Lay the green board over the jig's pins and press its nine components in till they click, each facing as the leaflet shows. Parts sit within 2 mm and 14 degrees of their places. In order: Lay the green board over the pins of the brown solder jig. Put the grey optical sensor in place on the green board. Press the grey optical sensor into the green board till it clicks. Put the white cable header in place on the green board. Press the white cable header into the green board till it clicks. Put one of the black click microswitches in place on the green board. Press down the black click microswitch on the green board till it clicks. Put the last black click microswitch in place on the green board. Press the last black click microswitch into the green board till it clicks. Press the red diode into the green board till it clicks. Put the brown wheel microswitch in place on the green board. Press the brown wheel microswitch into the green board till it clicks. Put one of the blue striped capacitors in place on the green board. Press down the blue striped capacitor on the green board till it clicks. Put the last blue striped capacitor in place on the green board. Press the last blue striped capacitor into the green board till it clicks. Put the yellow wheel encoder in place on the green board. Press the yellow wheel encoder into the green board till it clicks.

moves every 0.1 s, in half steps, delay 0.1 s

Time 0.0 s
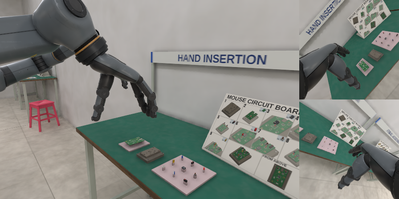C514 R486536355500600499593500537096t517487622i529606624m506607625r482607621e412514274 L461539466499600500407500463096t517513622i529394623m506393625r482393621e364515501

hold
R500496500 L500496500
R500486500e500486500 L500486500e500488500
R500474500e498472500 L500474500e500472500
R498462500e500464500 L498464500e500462500
R498452500e504462501 L498452500e500458500
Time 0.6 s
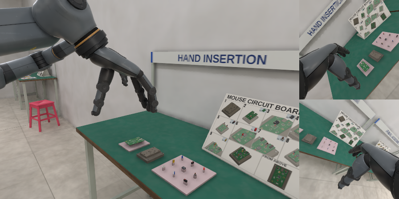C514 R486532355500600499593500537096t517487622i529606624m506607625r482607621e412511274 L461535466499600500407500463096t517513622i529394623m506393625r482393621e364512501

R500446500e503458503 L500446500e502454499
R500456500e502460500 L500456500e500458498
R500462500e500462500 L500462500e500462500
R500462500e500462500 L500460500e500462500
R500462500e500462500 L500462500e500462500
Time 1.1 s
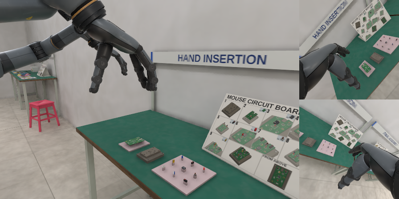C514 R486518355500600499593500537096t517487622i529606623m506607625r482607621e413499275 L461521466499600500407500463096t517513622i529394623m506393625r482393621e364499501

R500462500e500462500 L498462500e500462500
R500462500e500462500 L500462500e500462500
R500462500e500462500 L500462500e500462500
R498462500e500462500 L500462500e500462500
R498464500e498462500 L500464500e500462500
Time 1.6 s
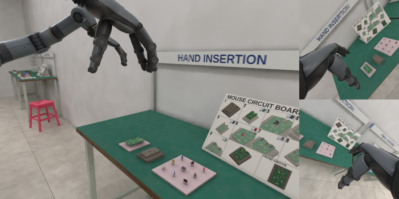C514 R486508355500600499593500537096t517487622i529606623m506607625r482607621e413489275 L461511466499600500407500463096t517513622i529394623m506393625r482393621e364488501

R500464500e500462500 L500462500e500464500
R500462500e500462500 L498462500e500462500
R500462500e500462500 L498464500e500462500
R500468500e498460500 L500468500e500464502
R500478500e495462497 L500478500e500470502
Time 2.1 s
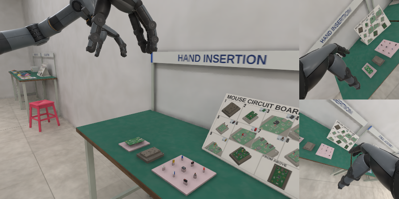C514 R486498355500600499593500537096t517487622i529606623m506607625r482607621e413478275 L461501466499600500407500463096t517513622i529394623m506393625r482393621e364478501

hold
hold
hold
hold
hold
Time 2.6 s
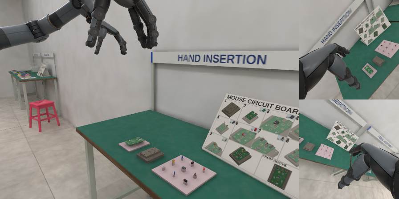C514 R486497355500600499593500537096t517487622i529606623m506607625r482607621e412475274 L461500466499600500407499463096t517513622i529394623m506393625r482393621e364477501

B501500500
B507500503
B517500508
B529500513
B540501518
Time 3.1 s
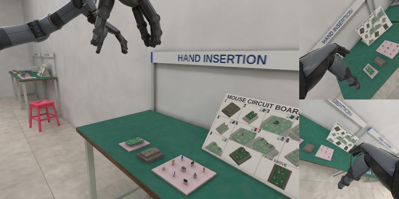C514 R491496359501600500592499539096t517487622i529606623m506607625r482607621e421475279 L464499470500600501408500461096t517513622i529394623m506393625r482393621e368476504

B549501522
B556501525
R501500504 L501502504 B560501525
B562502527
B561502527
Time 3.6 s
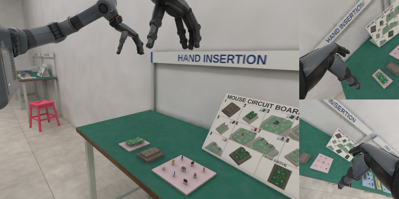C514 R521497387501600499588500548096t517487622i529606623m506607625r482607621e457476299 L484500495499600500412500453096t517513622i529394623m506393625r482393621e384477519

B558502525
B554501521
B546501518
L498496495 B536501515
R492496492 B525500511
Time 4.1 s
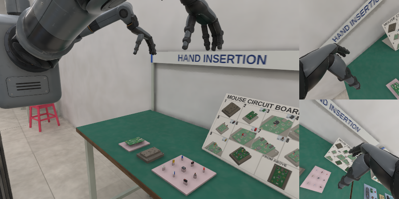C514 R545498414500600499584501555096t517487622i529606623m506607625r482607621e488476321 L499501519499600500416499446096t517513622i529394623m506393625r482393621e396477534

B513500504
hold
hold
hold
hold
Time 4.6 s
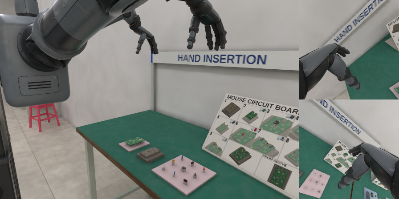C514 R546497416501600499583500555096t517487622i529606623m506607625r482607621e491475323 L500500520500600500416500445096t517513622i529394623m506393625r482393621e399476535

hold
hold
Lr500502500
Lr502520501
Lr504551488
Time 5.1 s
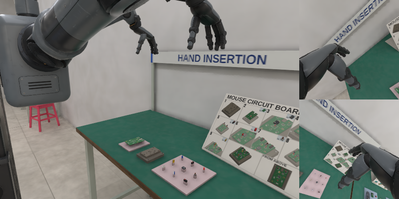C514 R546497416501600499583500555096t517487622i529606623m506607625r482607621e491475323 L500500520499600500416500445096t517513622i529394623m506393625r483400622e398476535

Lr505561459
Lr503541450
hold
hold
Lr500500494
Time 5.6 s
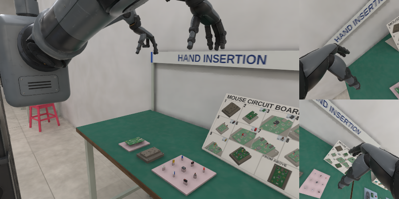C514 R547497417501600499583500555096t517487622i529606623m506607625r482607621e491475323 L500500520499600500416500445096t517513622i529394623m506393625r487460571e398476535

Lr500499496
Rm500493500r500499500 L501500498
R500500500m500467495r502480501
Rm500445474r504449488
Ri500499500m500450458r505439458
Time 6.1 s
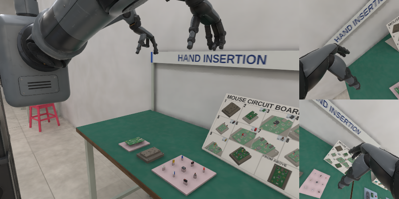C514 R547497417501600499583500555090t517487622i529606623m506583622r483593622e491475323 L500500520499600500416500445096t517513622i529394623m506393625r487459567e399476535

Rm500474462r503460449
Rm500492479r500486462
hold
Rm500499495r500500495
hold
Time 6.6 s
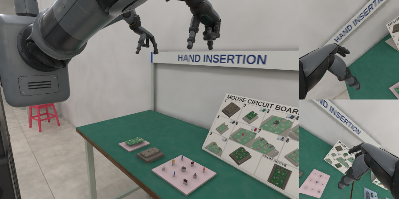C514 R546497416501600499583500555071t517487622i529605624m506544577r487540568e491475323 L500500520499600500416500445096t517513622i529394623m506393625r487459567e399476535

L501502498498500499500
L504506491495500497500
L508514482489498495500
L513522471481496493500e502506501
L518528462475494493500e502506501
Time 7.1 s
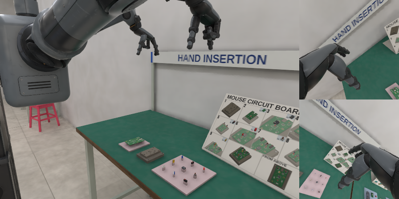C514 R546497416501600499583500555071t517487622i529605624m506544575r487540567e491475323 L502503516503600491417497444096t517513622i529394623m506393625r487459567e399478536

L520532452469492490500e505516503
L522538442460488490500e507524503
L523540436451486491500e505522503
L523542427443482489500e503528503
L522540420437476493500e503528503
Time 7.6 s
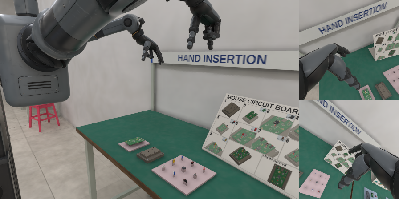C514 R546497416501600499583500555071t517487622i529605624m506544575r487540567e491475323 L509513498514588455424481439096t517513622i529394623m506393625r487459567e401483536

L520538414429472496500e505532503
L520532414421468499500e503540503
L517528415413464506500e504542502
L516524423406458512500e501544503
L516520432401452518500e497544501
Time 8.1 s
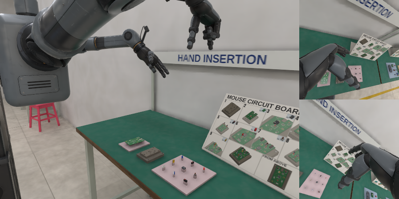C514 R546497416501600499583500555071t517487622i529605624m506544575r487540567e491475323 L514520474535536414445433450096t517513622i529394623m506393625r487459567e402493537

L518518447396448525500e498548499
L518520462392446534500e496548498
L518524475387442540500e497548497
L519524491386440542500e495546496
L520530505385438544500e496546494
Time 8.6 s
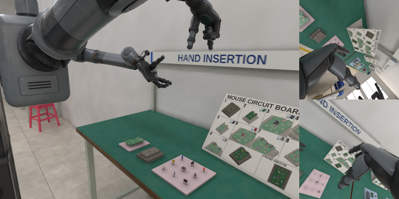C514 R546497416501600499583500555071t517487622i529605624m506544575r487540567e491475323 L521524465577474442484404522096t517513622i529394623m506393625r487459567e402506536

L517534515386438546500e497546492
L514540522386440546500
L512548527387438545500
L504558530389438544500e501534489
L495566531392438543500e498532490
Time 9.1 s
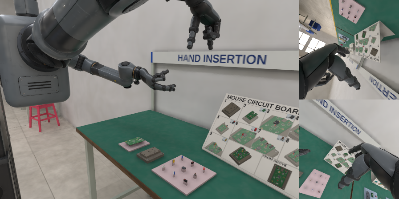C514 R546497416501600499583500555071t517487622i529605624m506544575r487540567e491475323 L525536473598495521479465591096t517513622i529394623m506393625r487459567e401517533

L486574526396438540500e499534488
L477584522399436537500e499534488
L470586517404434535500e499532488
L462588511411434531500e500530487
L455586506420436529500e497528488
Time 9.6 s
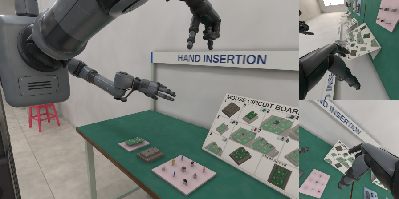C514 R546497416501600499583500555071t517487622i529605624m506544575r487540567e491475323 L518560481564562545428529563096t517513622i529394623m506393625r487459567e401525530

L448584502426436527500e497526488
L445578499435436525500e499524488
L445570494443438522500e500524487
L443566494452440522500e500522487
L444560492459444521500e499520488
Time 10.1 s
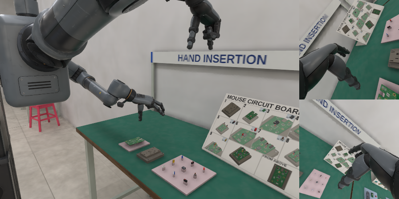C514 R546497416501600499583500555071t517487622i529605624m506544575r487540567e491475323 L502582480524594523404526492096t517513622i529394623m506393625r487459567e399532527

L447550491466450517500e499518488
L451542493474454514500e500516491
L455536492480458515500e500514491
L460530492483466512500e502512492
L466524493487472509500e500508496
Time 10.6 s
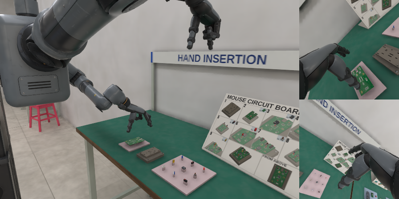C514 R546497416501600499583500555071t517487622i529605624m506544575r487540567e491475323 L488594478504600505414506449096t517513622i529394623m506393625r487459567e399537524

L473518496492478507500e500508496
R500498500 L481512498495484506500e500504496
L488508497
L496502498499496502500
L500500500
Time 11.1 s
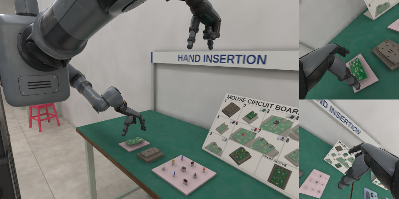C514 R546497416501600499583500555071t517487622i529605624m506544575r487540567e491475323 L483597477499600500422500438096t517513622i529394623m506393625r487459567e399538524

hold
hold
R501512498t500502501i499496502 L499500502
R502528496500502500500t500507502i499493502
R503550495500504500500t500504501i499494501
R506568492500504500500t500508502i499488501m500500498r500500498
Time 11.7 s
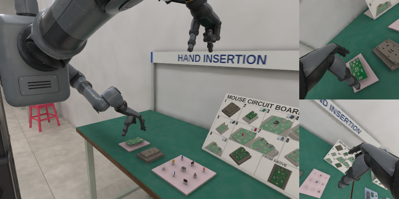C514 R547501416501600499584500554064t517491623i528599625m506544575r487540567e489474322 L483598477499600500422500438096t517513622i529394623m506393625r487459567e398538524

R509584485500506500500t500503500i500500499m500501500r500500499 L498500499
R511596481500506500500t500508500i500497499 L498500499500502500500
R512598479500506500500t500509497i500493495m500500501r500500501
R512598479501508498500t500511492i499487490 L500500500
R510598483501508498500t500512486i499491490
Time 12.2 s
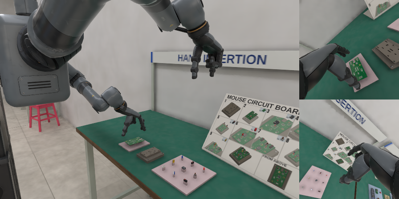C514 R550525411500600499587500550046t517503622i527588622m506544575r487540566e484472319 L483598477499600500421499438096t517513622i529394623m506393625r487459567e398538524

R511598485500506500500t500506491i500495492
R511600485500506500500t500508491i500496493
R511606485500508500500i500494495
R510606483500508500500t500510497i499490497
R510600483501506498500t500503499i500496499m500500499r500500499
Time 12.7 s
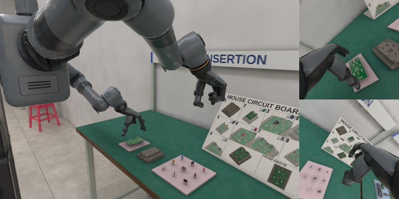C514 R552551407500600498590501544028t517516608i527577609m506544575r487540567e488480319 L483598477499600500421500438096t517513622i529394623m506393625r487459567e398538524

R508600482501506498500t500501500i500499500m500500499r500499500
R508598484501506498500t500504500i500496500m500500501r500500501
R509590486500506500500t500509500m500500501r500500501
R510572489500506500500t500503500i500495500
R506552492t500501500i500495500e503532503
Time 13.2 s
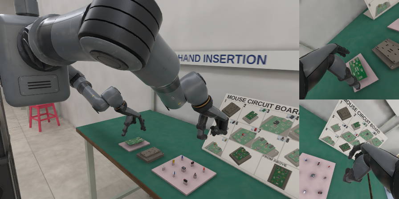C514 R555577403500600499592500539016t517524608i526569609m506544575r487540567e491497319 L483598477499600500421500438096t517513622i529394623m506393625r487459567e398538524

R502534492t500499500e503516503
R502516496501502498500t500502500
Rt500503500
R500498500500500500500t501505498i500494498m500500498r500500498
Rt500501500i500500501m500500499r500500499
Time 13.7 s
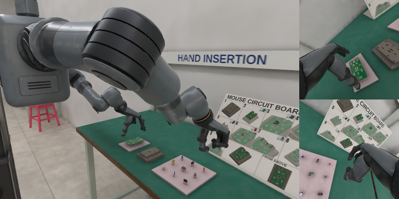C514 R556586402501600499593500537011t517527608i526564609m506544575r487540567e492502320 L483598477499600500421500438096t517513622i529394623m506393625r487459567e398538524

Rt500502499i500498499
Rt499499501i500503501m500500501r500500501
hold
hold
L502510501500502500500
L504522502500506500500
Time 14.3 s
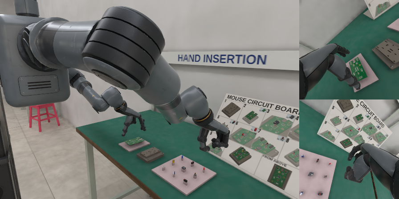C514 R556586401500600499593500537009t517528608i526564609m506544575r487540567e492502320 L483598477499600500421500438096t517513622i529394623m506393625r487459567e398538524

L503534503500508500500
L500540504501510498500
L498540504499508497500e494502499
L498536504
L501526503
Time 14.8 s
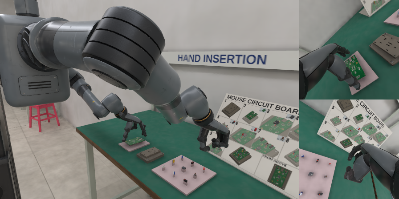C514 R556586401500600499593500537009t517528608i526564609m506544575r487540567e492502320 L483606478500600500417500444096t517513622i529394623m506393625r487459567e397539523

L500518500
L500508500
hold
hold
Lt500497501i500502501m500503500
Lt500492502i499508501m500508500
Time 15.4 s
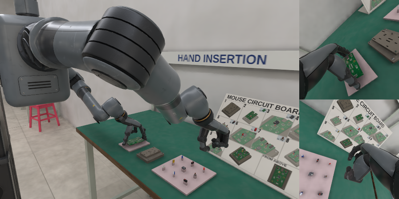C514 R556586401500600499593500537009t517528608i526564609m506544575r487540567e492502320 L484611478500600500417500444096t517512622i529394624m506394625r487459567e397540522

Lt500488502i499511501m500512500
Lt500493501i499506500m500511500
Lt500501500i500499500m500505500
Lt500496501i500502501m500499500r500500499
Lt500492502i500504501m500498500r500500497
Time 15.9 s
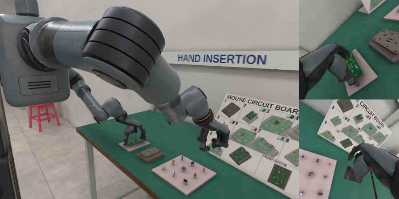C514 R556586401500600499593500537009t517528608i526564609m506544575r487540567e492502320 L484611478500600500417500444087t517507624i528402625m506404625r487459567e397540522

Lm500499500
Lm500502500r500500497
Lr500500497
Lr500500497
Lm500501500r500500497
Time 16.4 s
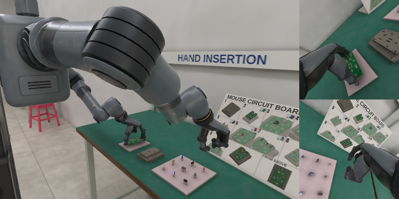C514 R556586401500600499593500537009t517528608i526564609m506544575r487540567e492502320 L484611478500600500417500444085t516505624i528402625m506404624r487459563e397540522

L500494500
L502486496
L507478490
L512474479
L522476462500498500500t501495500r500499499
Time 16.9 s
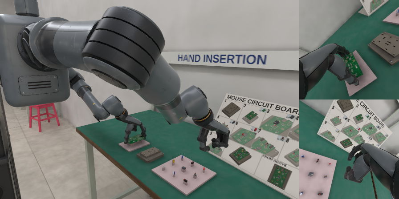C514 R556586402500600499593500537009t517528608i526564609m506544575r487540567e492502320 L485606476500600500417500444085t516504624i528402625m506404624r487459560e398540522

L534484445502494501500e555516468
L545494437501494503500e567520456
L551498433500494500500e566522447
L549500428500494500500e563520439
L545500426500494500500e559516435
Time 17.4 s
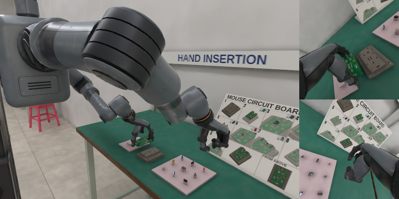C514 R556586401500600499593500537009t517528608i526564609m506544575r487540567e492502320 L496605459500600500420500440085t517504623i528402625m506404624r487458559e415545509

L537504440500496500500e547512442
L528510458500498500500e533508458
R499500502 L517512477500498500500
L506508492
L500504500
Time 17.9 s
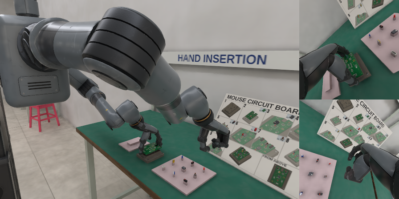C514 R556586402500600499593500537009t517528608i526564609m506544575r487540567e492502320 L503607449499600500422499437085t517504623i528402625m506404624r487458559e423547499

hold
hold
hold
R501500498 L501500498
hold
hold
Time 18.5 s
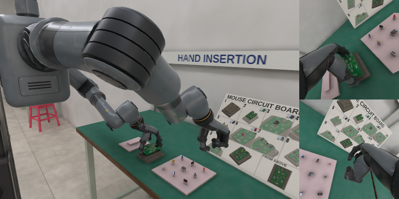C514 R556586401500600499593500537009t517528608i526564609m506544575r487540567e492502320 L503607449499600500422499438085t517504623i528402625m506404624r487458559e423548499

hold
L499502502495498497500
L500504504486498496500
L497504505482498496500
L496504505485498495500
L497502503490498498500
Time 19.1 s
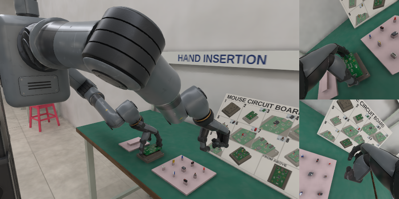C514 R556586401500600499593500537009t517528608i526564609m506544575r487540567e492502320 L503608449502600491423495437085t517504623i528402625m506404624r487458559e418549502

hold
L501500498500500500500
hold
hold
hold
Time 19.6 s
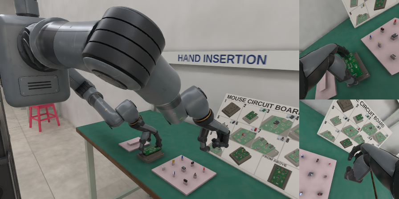C514 R556586401500600499593500537009t517528608i526564609m506544575r487540567e492502320 L503608449503599488423494436085t517504623i528402625m506403624r487458559e418549502

hold
L499502497502500501500t502496501m500502500
L499504497503502503500
L499506497503502503500
L499506497
L496508498
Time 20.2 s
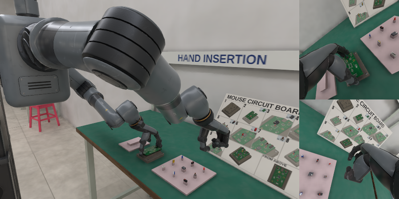C514 R556586401500600499593500537009t517528608i526564609m506544575r487540567e492502320 L503609449501600490423495437086t518504624i528402625m506403624r487458559e419549501

L498510499t499495501
L500500500
hold
L500500500
hold
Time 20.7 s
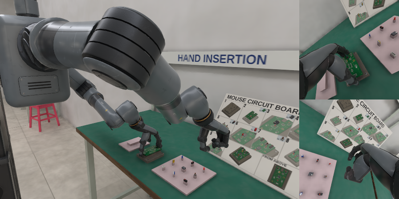C514 R556586401500600499593500537009t517528608i526564609m506544575r487540567e492502320 L503609449501600490423494437086t517504624i528402625m506402624r487458559e419549501

hold
hold
Lt501497501i500502501
L498500499t500499500i500501500m500501500
Lt500501500i500499500m500499500
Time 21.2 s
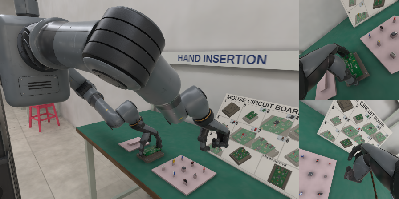C514 R556586401500600499593500537009t517528608i526564609m506544575r487540567e492502320 L503609449501599490423494437087t517505624i528401625m506402624r487458559e419549501

Lt500501500m500499500
Lt500502500i500498500m500498500
Lt500502500m500498500
Lt500505499i500496500m500493500r500500502
Lt500506498i500495499m500493500r500501504
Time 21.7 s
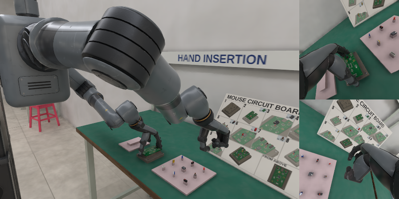C514 R556586401500600499593500537009t517528608i526564609m506544575r487540567e492502320 L503609449501599490423494437095t516509623i529397624m506397624r487458560e419549501

Lr500501505
Lr500501504
Lr500500503
Lt501500500r500500502
hold
hold
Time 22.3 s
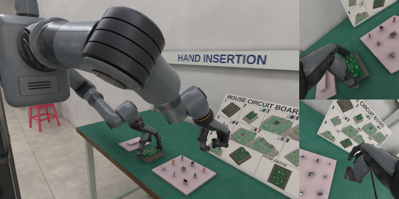C514 R556586401500600499593500537009t517528608i526564609m506544575r487540567e492502320 L503609449501599490423494437096t517513622i529394623m506393624r487459566e419549501

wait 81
R497504503500490500500t500499500i500501500 L500492500
R490510507500478500500 L497484501t500498501i500503501m500503500
R483518512502464501500 L497472501
R477524516502450501500 L497464501501500498500t500492502m500503501
R475528517502440501500 L492458507503500493500t500497501i499506501m500506501
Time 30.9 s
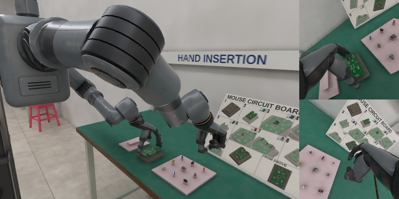C514 R553589404500600499580500560010t517528608i526565609m506544575r487540567e492501319 L502603449501600490423495437096t517510623i529396624m506395624r487459566e418548502

R474526519504436502500 L487460514506500487500t500495500i499509500m500509500
R475524521504440502500 L482470520508498482500t500495500i499510500m500511500e481492527
R477522522503444499500 L481480522509498480500t500495500i500503500m500504500
R477524520502446501500 L477486525510500478500t499492500i500505500m500506500
R480524515500450500500e530488531 L476488524511500476500t499489500m500505500
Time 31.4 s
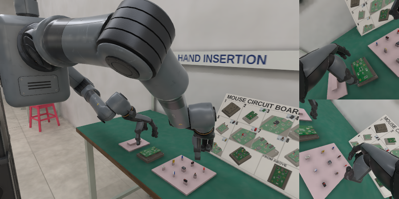C514 R546596409499600502537499593010t517528608i526565609m506544575r487540567e497498325 L498595454518598498424513437077t517501624i528407625m506407625r487459566e413547509

R478522514500452500500e520510524 L473488525511500476500t500494500i500505500m500505500
R475524515502448501500 L470490528510500474500t500495500i500505500m500505500
R467528518504438502500 L466492531512498470500t500495500i499506500m500506500
R468528521504436500500 L464498534514498469500t500490500i499510500m500510500
R471530520504442500500 L463502536515500467500t500496500i500502500m500502500e460496524
